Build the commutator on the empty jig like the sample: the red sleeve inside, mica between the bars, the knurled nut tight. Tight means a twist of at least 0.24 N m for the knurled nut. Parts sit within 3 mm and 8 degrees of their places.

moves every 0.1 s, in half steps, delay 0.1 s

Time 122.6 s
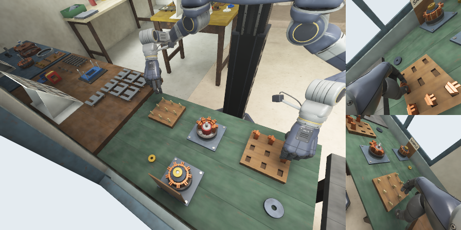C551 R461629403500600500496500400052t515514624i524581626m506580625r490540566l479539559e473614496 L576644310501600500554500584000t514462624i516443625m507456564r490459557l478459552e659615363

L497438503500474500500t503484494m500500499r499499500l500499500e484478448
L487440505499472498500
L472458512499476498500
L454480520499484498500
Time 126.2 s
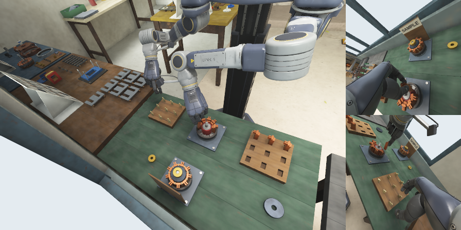C551 R461629403500600500496500400052t515514624i524581626m506580625r490540566l479539559e473614496 L502629345511599501486500599000t516462624i516443625m507455563r490457556l478458551e558560334

L502512504497500493500e484496513
L503516503
L503516503499500498500
L503516503498500496500
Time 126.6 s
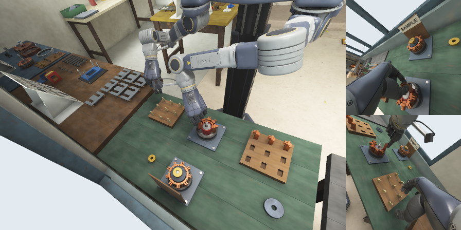C551 R461629403500600500496500400052t515514624i524581626m506581625r490540566l479539559e473614496 L502632346516599499486503599000t516462624i516443625m507455563r490457556l478458551e555559337

L503516501
L503518501499500498500
L501516502499500498500
L501512502
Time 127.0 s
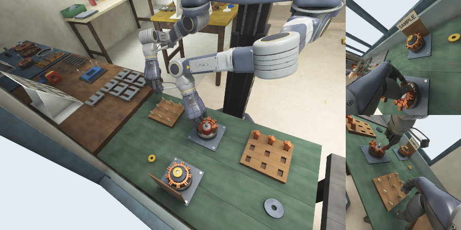C551 R461629403500600500496500400052t515514624i524581626m506581625r490540566l479539559e473614496 L502636346518598499486504599000t516462624i516443625m507455563r490457556l478458551e553562338

L503508501499500498500
hold
hold
hold
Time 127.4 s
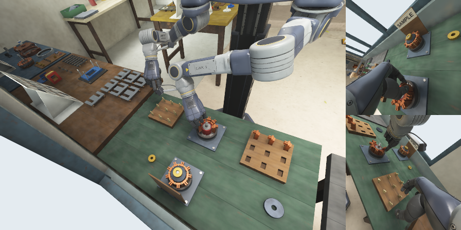C551 R461629403500600500496500400052t515514624i524581626m506580625r490540566l479539559e473614496 L502639346519598498486505599000t516462624i516443625m507455563r490457556l478458551e552563338

hold
hold
L504498500
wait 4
L502502499498502501500
L502504499
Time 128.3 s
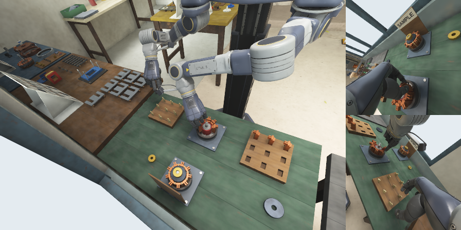C551 R461629403500600500496500400052t515514624i524581626m506581625r490540566l479539559e473614496 L502639346519598498486505599000t516462624i516443625m507455563r490457556l478458551e553563338

L503508501
L503508501e495500504
L503506501
L503502501
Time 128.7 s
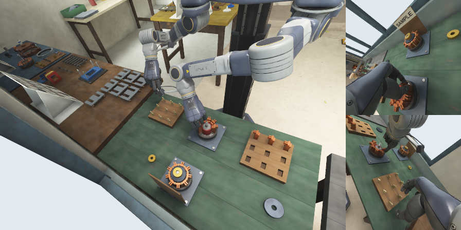C551 R461629403500600500496500400052t515514624i524581626m506581625r490540566l479539559e473614496 L502641346519598497487505599000t516462624i516443625m507455563r490457556l478458551e552564338

hold
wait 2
L503500501
L503502501
L504504500
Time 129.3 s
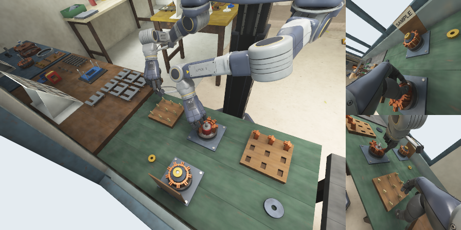C551 R461629403500600500496500400052t515514624i524581626m506580625r490540566l479539559e473614496 L502641346519598497487505599000t516462624i516443625m507455563r490457556l478458551e552564338

L504506498
L502506499500498500500
L503504501t501486496i502516494
L503502501
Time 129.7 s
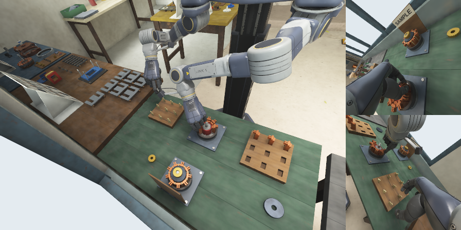C551 R461629403500600500496500400052t515514624i524581626m506580625r490540566l479539559e473614496 L502643346519598498486505599000t516463624i516443625m507455563r490457556l478458551e552565338

hold
L503500501
Lt502485495
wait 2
Lt501491497i502509497
Lt500499500i500501500
Lt500501500i500499500
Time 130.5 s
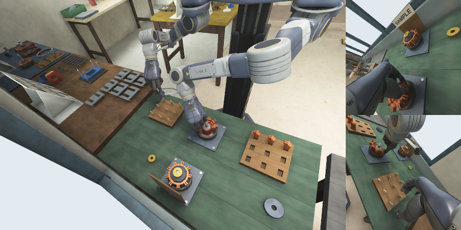C551 R461629403500600500496500400052t515514624i524581626m506580625r490540566l479539559e473614496 L502643346519598497486505599000t515463625i516443625m507455562r490457556l478458551e552565339

Lt500503500i499498500
Lt500504500i499497500
hold
Lm500500502r500501501l500501501
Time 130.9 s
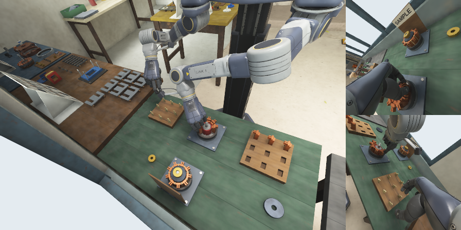C551 R461629403500600500496500400052t515514624i524581626m506580625r490540566l479539559e473614496 L502643346519598498486505599003t515466625i516441626m507455562r490457556l478458551e552565338

Lr500503503l500500503
Lm500501507r500502506l500501504
Lm500501504l501502506
Lm499501507l501502504
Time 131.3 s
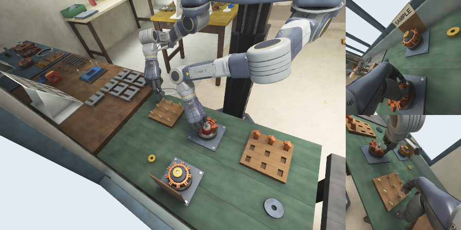C551 R461629403500600500496500400052t515514624i524581626m506580625r490540566l479539559e473614496 L502643346519598497486505599006t515468625i515439626m507456567r490460561l478459555e552565339

Lm499500505r500500502l500500502
Lm500500505r500500502l500500501
L500496500r500500502
L500494500r500500502
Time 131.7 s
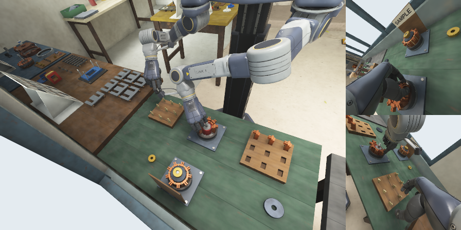C551 R461629403500600500496500400052t515514624i524581626m506580625r490540566l479539559e473614496 L502643346519598497486505599005t515468625i515439626m506457573r490460564l478460558e552565339

Lr500500502l501501501
hold
hold
L503482501500502500500t500502500i500498500
L503466501500506500500
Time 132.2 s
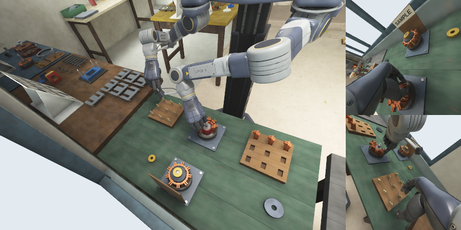C551 R461629403500600500496500400052t515514624i524581626m506580625r490540566l479539559e473614496 L502643346519598497486505599005t515468625i515439626m507457574r490460566l479461559e552565339

L503458501500518500500
L504458500500530500500e522460491
L509468501500536500500
L515480500501536502500
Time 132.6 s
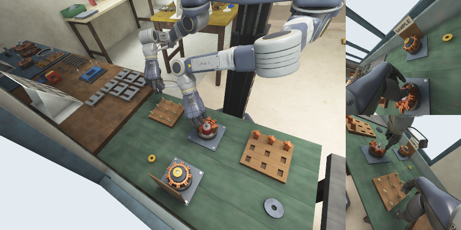C551 R461629403500600500496500400052t515514624i524581626m506580625r490540566l479539559e473614496 L502635346519598495500505600008t515470625i515437626m507457574r490460566l479461559e555559337

L519490498501536502500
L521496498501538502500
L523500499501538502500e542480480
L523500499502536504500
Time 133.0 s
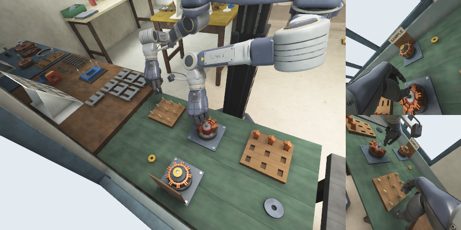C551 R461629403500600500496500400052t515514624i524581626m506581625r490540566l479539559e473614496 L505632345516598490528505596008t515470625i515437626m507457574r490460566l479461559e563554332

L523500499501536502500
L523500499503536501500
L523500499503536501500e551484482
L523500499501536502500
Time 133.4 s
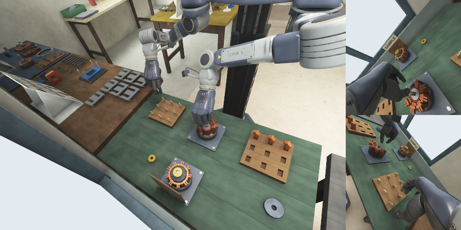C551 R461629403500600500496500400052t515514624i524581626m506580625r490540566l479539559e473614496 L510632345511599487554505584008t515470625i515437626m507457574r490460566l479461559e574550328

L525500498501536502500
L525500498503536501500
L524500496503536501500e571512478
L523500497503536501500
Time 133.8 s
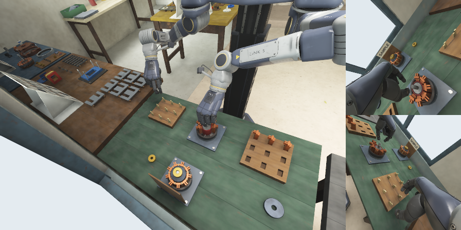C551 R461629403500600500496500400052t515514624i524581626m506581625r490540566l479539559e473614496 L514632344507599486575504566008t515470625i515437626m507457574r490460566l479461559e586548324

L523502497503536501500
L524500496503536501500
L525500498503536501500e571502498
L524500496503536501500e574520495
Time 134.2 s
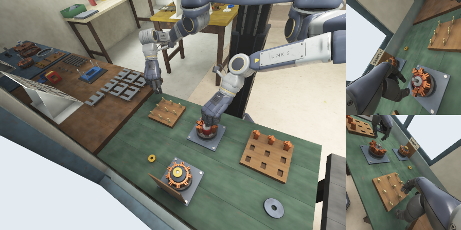C551 R461629403500600500496500400052t515514624i524581626m506581625r490540566l479539559e473614496 L519633343503599486590504543008t515470625i515437626m507457574r490460566l479461559e601549322

L524502496503536501500e574534495
L524502496503536501500e570534501
L525502498502538499500e563530506
L523500499502538499500e555526507
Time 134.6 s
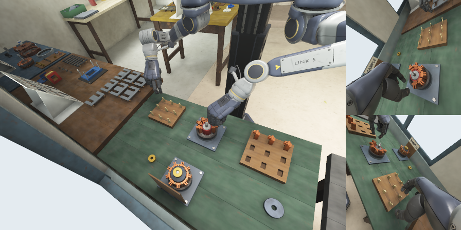C551 R461629403500600500496500400052t515514624i524581626m506580625r490540566l479539559e473614496 L524633342498599488599503516008t515470625i515437626m507457574r490460566l479461559e617554321

L523500499502536499500e549530507
L523500497502536499500e543526508
L523500497502538499500
L523500497502538499500
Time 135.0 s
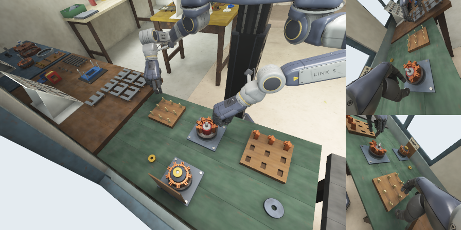C551 R461629403500600500496500400052t515514624i524581626m506580625r490540566l479539559e473614496 L529633342496599490599503488008t515470625i515437626m507457574r490460566l479461559e628560323

L521500498502538499500
L521500498502538499500
L521502498502538499500
L521502498499538498500
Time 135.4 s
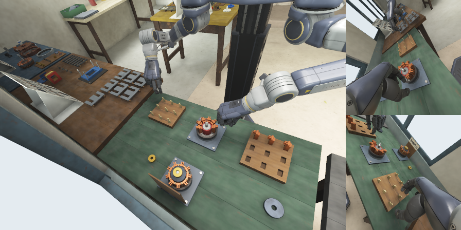C551 R461629403500600500496500400052t515514624i524581626m506580625r490540566l479539559e473614496 L533633341494600493592503461008t515470625i515437626m507457574r490460566l479461559e635568324

L523502497499538498500
L523502497501536497500e497524499
L521502498501536497500
L521500498501538497500e489510494
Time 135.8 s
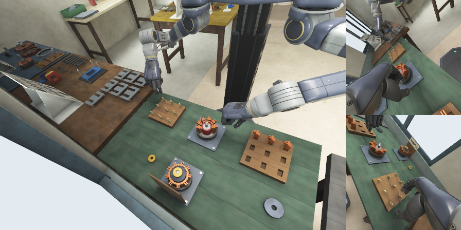C551 R461629403500600500496500400052t515514624i524581626m506580625r490540566l479539559e473614496 L538634340494600496575502434008t515470625i515437626m507457574r490460566l479461559e635577324

L522500500501538497500
L521500498499536498500
L521500498499536498500
L522502500501536497500e479500492
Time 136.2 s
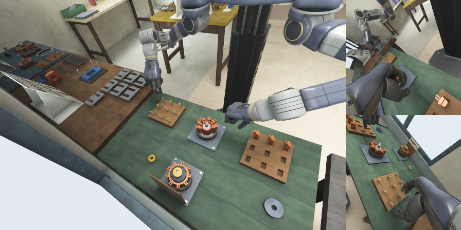C551 R461629403500600500496500400052t515514624i524581626m506580625r490540566l479539559e473614496 L542634339494600498556502417008t515470625i515437626m507457574r490460566l479461559e633579323

L521502498501536497500
L520500496499536498500
L521500498499536498500
L523500497500536496500e477494492
